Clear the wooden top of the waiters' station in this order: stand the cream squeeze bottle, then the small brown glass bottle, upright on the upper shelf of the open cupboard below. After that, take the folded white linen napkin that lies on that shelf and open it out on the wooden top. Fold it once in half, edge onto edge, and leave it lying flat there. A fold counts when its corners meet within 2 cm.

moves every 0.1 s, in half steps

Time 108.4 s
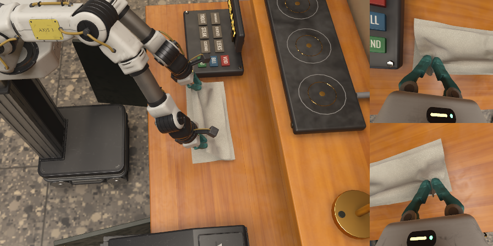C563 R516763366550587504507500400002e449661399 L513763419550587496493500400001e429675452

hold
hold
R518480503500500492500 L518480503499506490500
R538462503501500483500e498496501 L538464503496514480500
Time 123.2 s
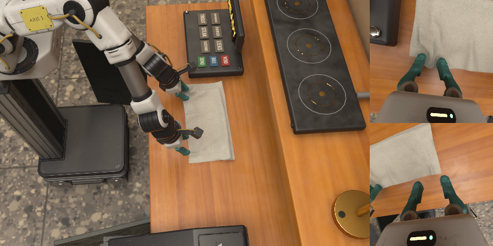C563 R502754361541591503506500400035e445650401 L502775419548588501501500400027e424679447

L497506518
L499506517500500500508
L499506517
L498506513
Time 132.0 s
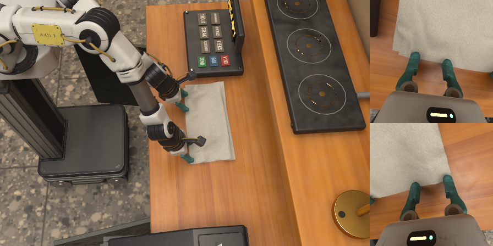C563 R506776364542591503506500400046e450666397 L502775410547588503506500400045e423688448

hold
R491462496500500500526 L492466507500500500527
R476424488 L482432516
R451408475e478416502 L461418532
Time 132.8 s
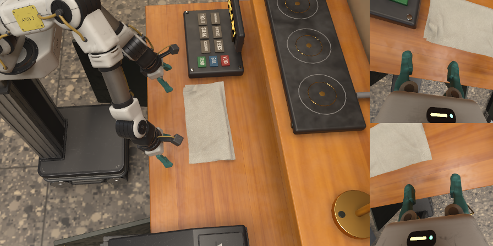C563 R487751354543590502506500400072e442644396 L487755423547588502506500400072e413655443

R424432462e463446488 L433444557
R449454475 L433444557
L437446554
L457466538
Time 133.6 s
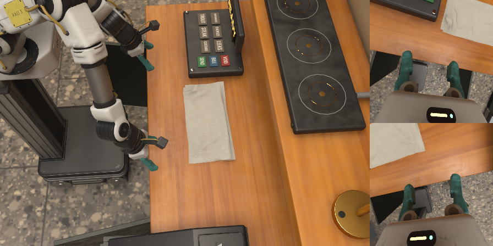C563 R479744349542591503506500400072e437637395 L474744434547588503506500400072e402637447

hold
hold
hold
hold
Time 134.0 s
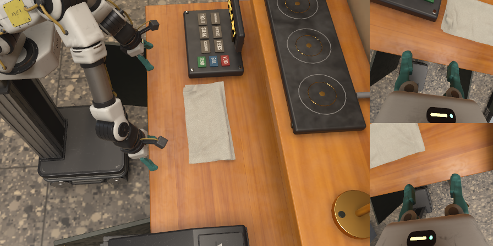C563 R479744350542591503506500400072e437637395 L473744434547588503506500400072e402637447

hold
hold
hold
hold
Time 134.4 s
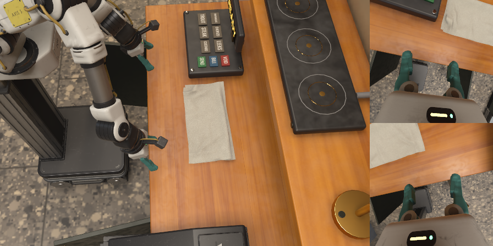C563 R479744350542591503506500400072e437637395 L473744434547588503506500400072e402637447

hold
hold
hold
hold
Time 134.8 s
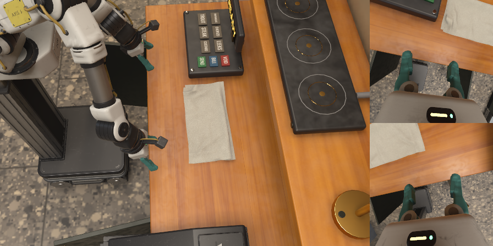C563 R479744350542591503506500400072e437637395 L473744434547588503506500400072e402637447

done
